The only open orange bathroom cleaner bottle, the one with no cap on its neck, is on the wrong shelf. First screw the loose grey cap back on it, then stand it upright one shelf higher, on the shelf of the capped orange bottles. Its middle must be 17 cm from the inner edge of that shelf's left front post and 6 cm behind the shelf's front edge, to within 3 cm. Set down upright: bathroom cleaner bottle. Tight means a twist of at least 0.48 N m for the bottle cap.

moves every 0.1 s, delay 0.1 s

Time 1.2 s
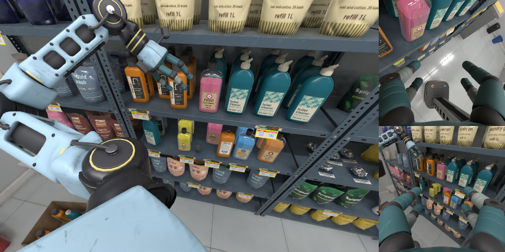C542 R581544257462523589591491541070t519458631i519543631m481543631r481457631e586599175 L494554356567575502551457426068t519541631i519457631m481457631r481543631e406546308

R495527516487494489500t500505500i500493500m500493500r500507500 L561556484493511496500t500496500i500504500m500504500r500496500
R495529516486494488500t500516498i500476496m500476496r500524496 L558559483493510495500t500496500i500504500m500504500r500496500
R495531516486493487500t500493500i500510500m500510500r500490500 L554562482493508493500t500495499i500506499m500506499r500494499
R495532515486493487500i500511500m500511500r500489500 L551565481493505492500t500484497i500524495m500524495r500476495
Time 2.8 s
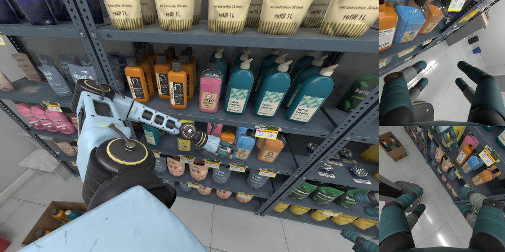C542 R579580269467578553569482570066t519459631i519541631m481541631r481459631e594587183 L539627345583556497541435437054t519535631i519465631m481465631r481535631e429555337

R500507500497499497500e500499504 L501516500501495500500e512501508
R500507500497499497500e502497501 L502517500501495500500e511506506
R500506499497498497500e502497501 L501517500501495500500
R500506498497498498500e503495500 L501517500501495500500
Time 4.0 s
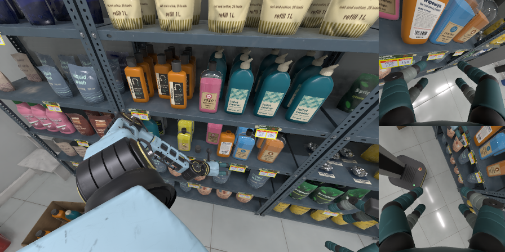C542 R580596269480594528555487582066t519459631i519541631m481541631r481459631e597581185 L538666351570555546571450451054t519535631i519465631m481465631r481535631e441583337

R505525493489492490500e505485506 L470545518526466515500
R505522493489493491500e504486506 L469530525527467516500
R505519493490494491500e503488507 L468515530527468516500
R505517493491494492500e502490507 L469503534527469515500
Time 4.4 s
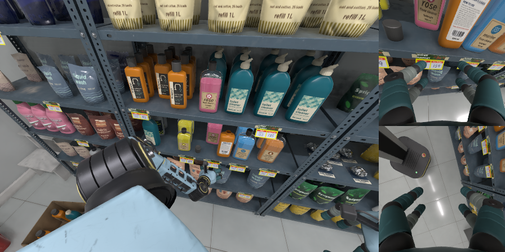C542 R582604267488598515547492588066t519459631i519541631m481541631r481459631e599576187 L528680359539546580592474470054t519535631i519465631m481465631r481535631e450602328

R504516493492495493500e502491506 L470494533525471514500
R505514494493495493500e502491505 L472488530522474512500
R504512494493496494500e502491505 L475486525519477510500
R504510495494496495500e502490505 L479486520515480509500
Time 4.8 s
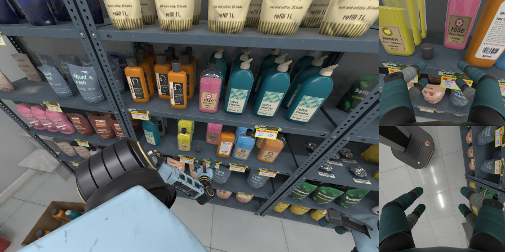C542 R584610265496600505541497591066t519459631i519541631m481541631r481459631e600572189 L517678371503524597600494498054t519535631i519465631m481465631r481535631e461611320

R502508495495497496500e502491504 L484488514511485507500
L490491508507490504500
hold
R500500499
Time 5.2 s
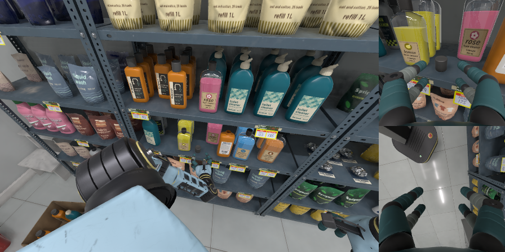C542 R585612264500600500538500592066t519459631i519541631m481541631r481459631e600570190 L513675375489515598599500511054t519535631i519465631m481465631r481535631e465612318

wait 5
R499499498
hold
L499498499
R499500498
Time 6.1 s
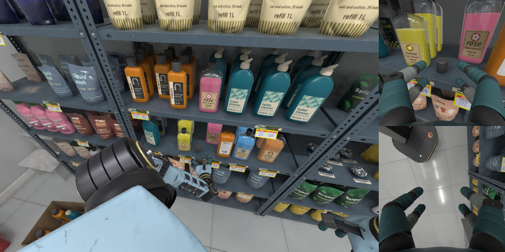C542 R585612264500600500538500592066t519459631i519541631m481541631r481459631e600570190 L513675375489514598599500511054t519535631i519465631m481465631r481535631e465612318

hold
hold
hold
L499502509
L498505519
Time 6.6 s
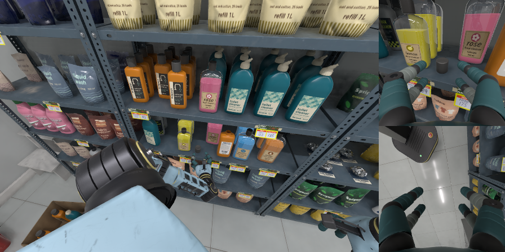C542 R585612264500600500538500592066t519459631i519541631m481541631r481459631e600570190 L513675375489514598599500511054t519535631i519465631m481465631r481535631e465612318

L497507530
L496508535500501500500
L496507536
R499499499 L495506534
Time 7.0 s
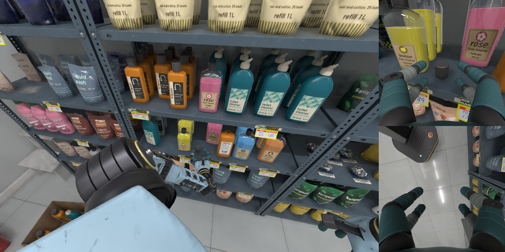C542 R585612264500600500538500592066t519459631i519541631m481541631r481459631e600570190 L512677384489514598599500511054t519535631i519465631m481465631r481535631e468612319

L496504530
L496503525
L498501516
hold
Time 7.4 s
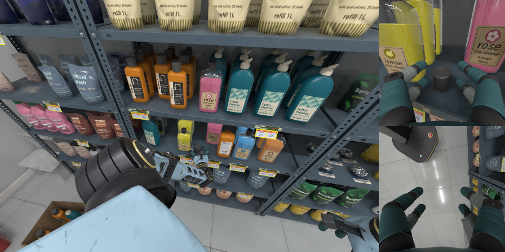C542 R584612263500600500538500592066t519459631i519541631m481541631r481459631e600570190 L510679394489514598599500511054t519535631i519465631m481465631r481535631e473611319

hold
hold
hold
Lt500494500i500506500m500506500r500494500
Lt500488500i500512500m500512500r500488500
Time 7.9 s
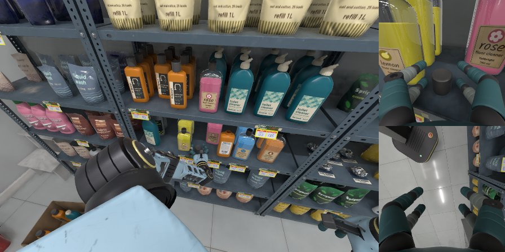C542 R584612264500600500538500592066t519459631i519541631m481541631r481459631e600570190 L510679395489514598599500511054t519535631i519465631m481465631r481535631e473611319

Lt500488500i500512500m500512500r500488500
Lt500489500i500512500m500512500r500488500
Lt500495498i500507498m500507498r500493498
Lt500492497i500513496m500515495r500485495
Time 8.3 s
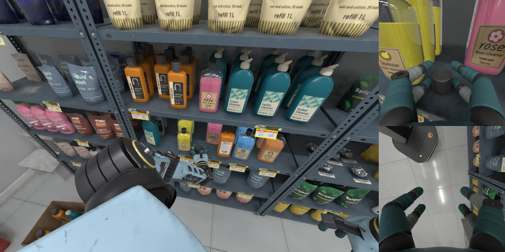C542 R584612264500600500538500592066t519459631i519541631m481541631r481459631e600570190 L510679395489514598599500511026t519521631i519479631m481475632r481525632e473611319

Lt500489495i500519492m500523491r500477491
Lt500489495i500518492m500524490r500475490
Lt500493497i500511495m500524491
Lt500498499i500504498r500476491
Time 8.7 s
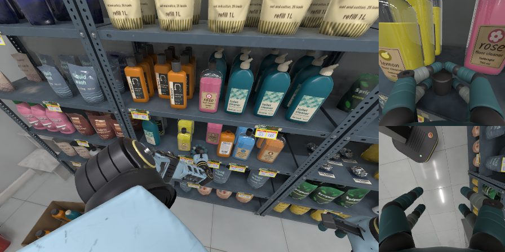C542 R584612264500600500538500592066t519459631i519541631m481541631r481459631e600570190 L510679395489514598599500511000t519510626i519496624m481476631r481524631e473611319

Li500501500
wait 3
L500489497
L500478494
L503466488500502500500
L506457482501504500500
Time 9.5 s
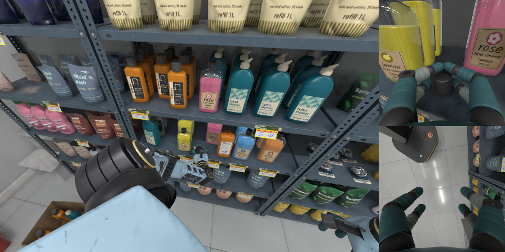C542 R584612264500600500538500592066t519459631i519541631m481541631r481459631e600570190 L511677394489514598599500511000t519510626i519496624m481476631r481524631e470610321

L510449476501507500500
L513443472501508500500
L518438470501509500500
L523436470501509500500
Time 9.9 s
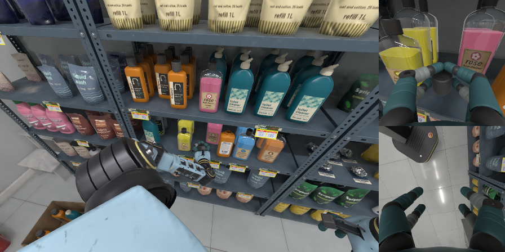C542 R584612264500600500538500592066t519459631i519541631m481541631r481459631e600570190 L514660387496515599600500504000t519510626i519496624m481476631r481524631e456602329

L531437472501510500500
L538440474502510500500
L547445479502509500500
L554451484502509500500
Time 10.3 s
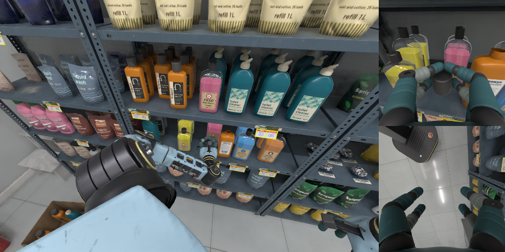C542 R585612264500600500538500592066t519459631i519541631m481541631r481459631e600570190 L524642378507515599600500493000t519510626i519496624m481476631r481524631e454597333

L557458492501508500500
L555465502501507500500
L544475516501505500500
L533485528
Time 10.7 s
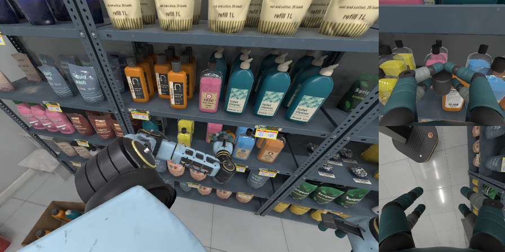C542 R584612264500600500538500592066t519459631i519541631m481541631r481459631e600570190 L542629377514514598599500486000t519510626i519496624m481476631r481524631e462598334

L521493532
L514497530
L508498520
hold
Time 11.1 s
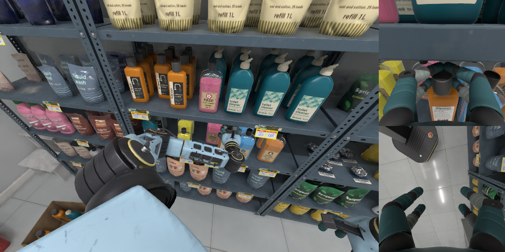C542 R584612263500600500538500592066t519459631i519541631m481541631r481459631e600570190 L549626386516513598599500484000t519510626i519496624m481476631r481524631e467597334

hold
hold
hold
L500503500499500500500
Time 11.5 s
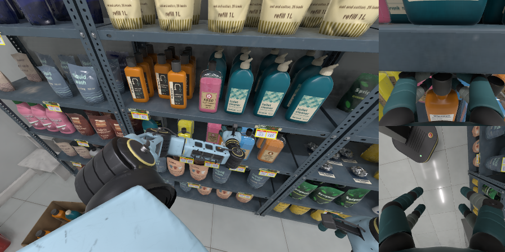C542 R584612263500600500538500592066t519459631i519541631m481541631r481459631e600570190 L550626388516514598599500484000t519510626i519496624m481476631r481524631e467597335

L500507501498500501500
L500509500
L500510500
L499511499
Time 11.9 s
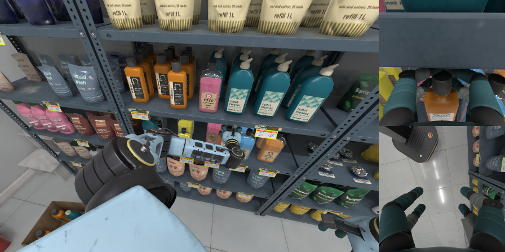C542 R584612263500600500538500592066t519459631i519541631m481541631r481459631e600570190 L550628388516515598599501484000t519510626i519496624m481476631r481524631e468597334

L499510499
L500507498
hold
hold
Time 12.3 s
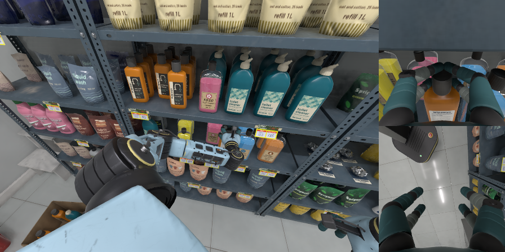C542 R584612264500600500538500592066t519459631i519541631m481541631r481459631e600570190 L550631388516515598599501484000t519510626i519496624m481476631r481524631e468598334

hold
hold
Lt500503501i500497501m500519493r500480493
Lt500518506i500480507m500501500r500498500
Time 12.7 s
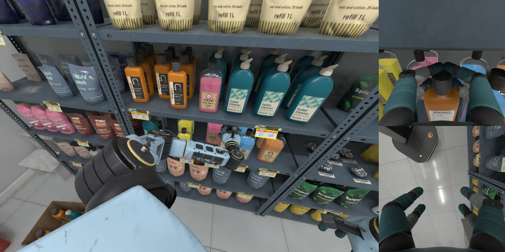C542 R584612264500600500538500592066t519459631i519541631m481541631r481459631e600570190 L550631388516515598599501484000t519510626i519496625m481476631r481524631e469599334

Lt500533505i500460507m500480501r500520501
L499501499t500538503i500456505m500473500r500528500
Lt500526500m500472499r500528499
Lm500484499r500516499
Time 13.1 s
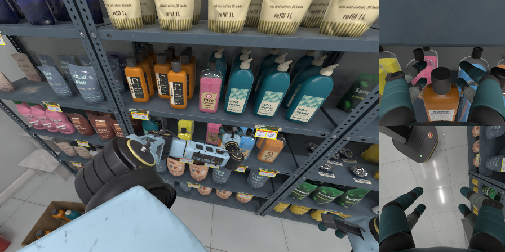C542 R584612263500600500538500592066t519459631i519541631m481541631r481459631e600570190 L550632388516516597599501484077t519548632i519455632m481454632r481547632e468599333

L499499499m500494499r500506499
Lm500499500
L499504496
L498512490498500500500
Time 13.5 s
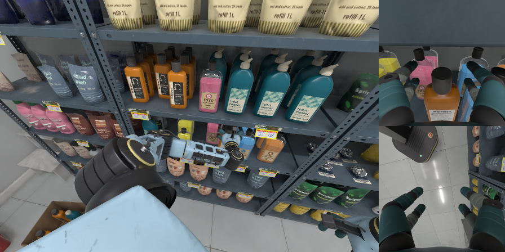C542 R584612263500600500538500592066t519459631i519541631m481541631r481459631e600570190 L550632388516515597599501484087t519552631i519448631m481448631r481552631e469599333

L496523484497500500500
L495533480495500501500
L495543480493500501500
L496552484491500501500
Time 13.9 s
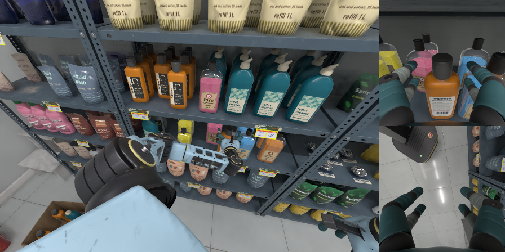C542 R584612263500600500538500592066t519459631i519541631m481541631r481459631e600570190 L549639384516519597599500484087t519552631i519448631m481448631r481552631e469601332

L497558489490500501500
L498560493490500501500
L499555499491500501500
L500548506492500501500
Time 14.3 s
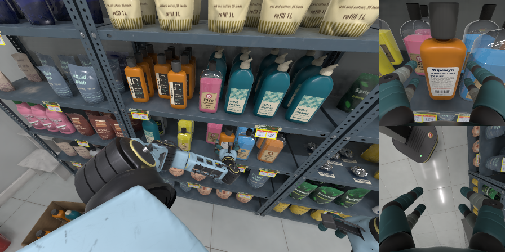C542 R584612264500600500538500592066t519459631i519541631m481541631r481459631e600570190 L548660381515529594599500484088t519552631i519448631m481448631r481552631e473606326

L501536513494500501500
L503525518
L503514517
L502507512
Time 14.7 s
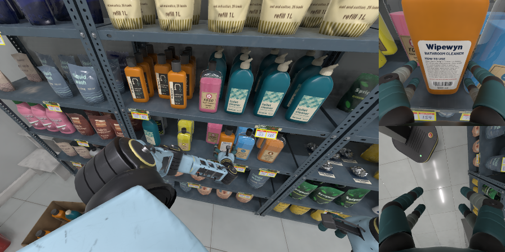C542 R584612264500600500538500592066t519459631i519541631m481541631r481459631e600570190 L549670386515534593599500484087t519551631i519448631m481448631r481552631e479608323

hold
Lt500502499
hold
Lt500503499
hold
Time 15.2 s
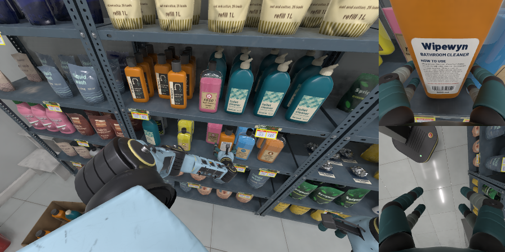C542 R584612264500600500538500592066t519459631i519541631m481541631r481459631e600570190 L549671387515534593599500484087t519551631i519448631m481448631r481552631e480607323

Lt500495500i500505500m500505500r500495500
Lt500494500
Lm500505500r500495500
Lt500494500i500505500m500505500r500495500
Lt500500501i500505500m500505500r500495500
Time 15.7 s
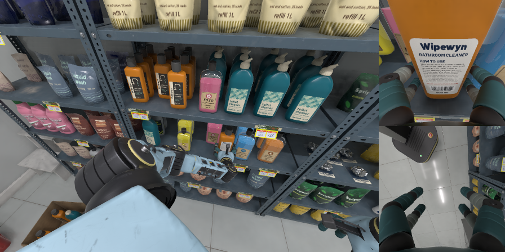C542 R584612263500600500538500592066t519459631i519541631m481541631r481459631e600570190 L549671387515535593599500484078t519547631i519452631m481452631r481548631e480607323

Lm500505500r500495500
Lt500492500i500509500m500509500r500490500
Lt500477498i500529497m500529497r500470497
Lt500465493i500548487m500548487r500451487
